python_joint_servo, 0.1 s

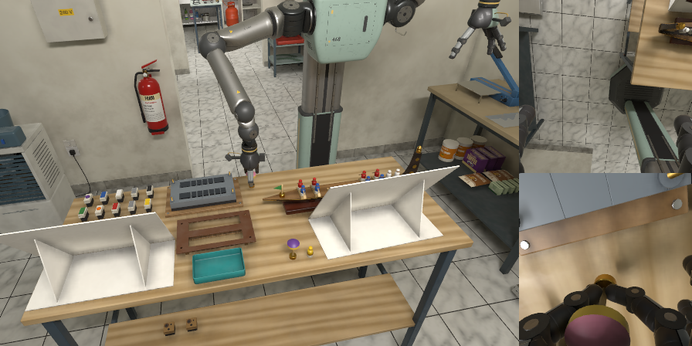R joints 72 74 -110 96 -53 -9 -58, 394 -478 52, 0 0 -100, -98 20 0, 1, tips 0 -11 143, 23 77 145, 0 7 144, -23 77 145. L joints -7 141 17 121 -61 45 -125, 418 341 497, 0 0 -100, 0 -100 0, 126, tips 0 76 145, 23 -102 129, 0 -74 147, -23 -102 129. Torso joints 912. Base. Camera 1442 -633 850, -80 15 -58, 20 98 -3
right.servo_j([1.248, 1.287, -1.925, 1.678, -0.917, -0.158, -1.016])
right.gripper.move(0.001)
right.move_thumb(0.000, -0.011, 0.143)
right.move_index(0.023, 0.077, 0.145)
right.move_middle(0.000, 0.007, 0.144)
right.move_ring(-0.023, 0.077, 0.145)
left.servo_j([-0.119, 2.469, 0.304, 2.115, -1.070, 0.778, -2.185])
left.gripper.move(0.126)
left.move_thumb(0.000, 0.076, 0.145)
left.move_index(0.023, -0.102, 0.129)
left.move_middle(0.000, -0.074, 0.147)
left.move_ring(-0.023, -0.102, 0.129)
torso.move(0.912)
base.move(0.000, 0.000, 0.000)

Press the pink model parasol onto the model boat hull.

right.servo_j([1.250, 1.288, -1.924, 1.679, -0.920, -0.157, -1.016])
right.gripper.move(0.000)
right.move_thumb(0.000, 0.002, 0.137)
right.move_middle(0.000, -0.015, 0.132)
left.move_index(0.023, -0.103, 0.129)
left.move_ring(-0.023, -0.103, 0.129)
